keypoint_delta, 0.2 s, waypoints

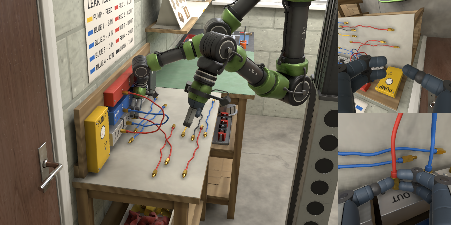R -132 708 1565, -15 94 -32, -11 -34 -93, 4, tips 0 -9 127, 12 11 131, -12 13 132. L 75 471 1037, -15 90 42, -36 35 -87, 24, tips 0 21 129, 12 -20 130, -12 -20 130. Base. Camera 1614, 1 40 92, 100 -2 0

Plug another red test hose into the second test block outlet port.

R493498498500498498501501506t500509494i500488493m500489493 L499500502498501496501498503t500500499i500500499m500500500 B500500500
